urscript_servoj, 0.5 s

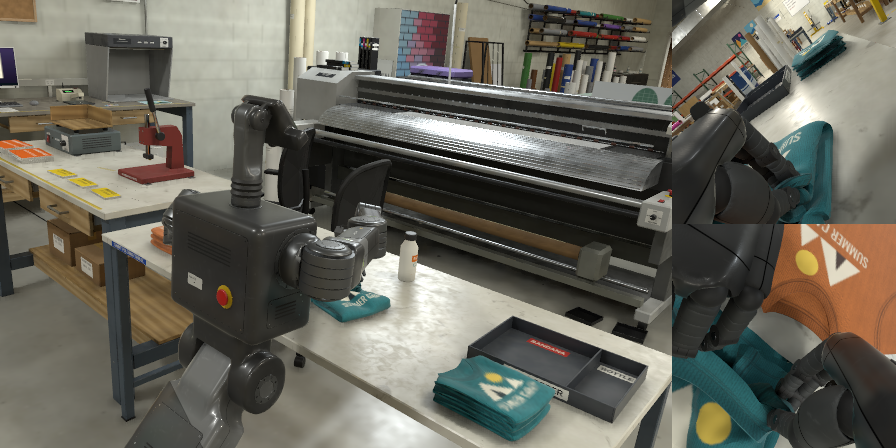R joints 86 -22 -96 20 100 -68 -41, 559 139 46, 0 -34 -94, 17 93 -34, 0, tips 15 38 124, 20 54 125, 3 53 126, -12 47 122, -28 49 109. L joints 46 55 -56 94 129 -56 -77, 429 156 47, 0 -49 -87, -8 87 -48, 0, tips 13 -38 124, 21 -50 126, 3 -52 126, -12 -48 122, -28 -49 109. Torso joints 281. Base. Camera -757 -922 778, 72 63 -31, 67 -74 6
servoj([1.5062, -0.3793, -1.6832, 0.3554, 1.7540, -1.1791, -0.7216]) # right
rq_move(254) # right
set_thumb([0.015, 0.038, 0.124]) # right
set_index([0.020, 0.054, 0.125]) # right
set_middle([0.003, 0.053, 0.126]) # right
set_ring([-0.012, 0.047, 0.122]) # right
set_little([-0.028, 0.049, 0.109]) # right
servoj([0.8026, 0.9670, -0.9742, 1.6414, 2.2525, -0.9827, -1.3454]) # left
rq_move(255) # left
set_thumb([0.013, -0.038, 0.124]) # left
set_index([0.021, -0.050, 0.126]) # left
set_middle([0.003, -0.052, 0.126]) # left
set_ring([-0.012, -0.048, 0.122]) # left
set_little([-0.028, -0.049, 0.109]) # left
set_torso([0.281])
set_base([0.000, 0.000, 0.0000])

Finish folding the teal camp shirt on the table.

servoj([1.4939, -0.4085, -1.6810, 0.3057, 1.7501, -1.1736, -0.7527]) # right
rq_move(255) # right
set_thumb([0.019, 0.067, 0.111]) # right
set_index([0.019, 0.039, 0.119]) # right
set_middle([0.004, 0.044, 0.121]) # right
set_ring([-0.013, 0.047, 0.122]) # right
servoj([0.7848, 0.9764, -0.9580, 1.6065, 2.2716, -1.0152, -1.3879]) # left
rq_move(254) # left
set_thumb([0.018, -0.066, 0.111]) # left
set_index([0.019, -0.032, 0.118]) # left
set_middle([0.004, -0.042, 0.121]) # left
set_ring([-0.012, -0.047, 0.122]) # left
set_little([-0.028, -0.050, 0.109]) # left
set_base([0.000, 0.000, 0.0001])
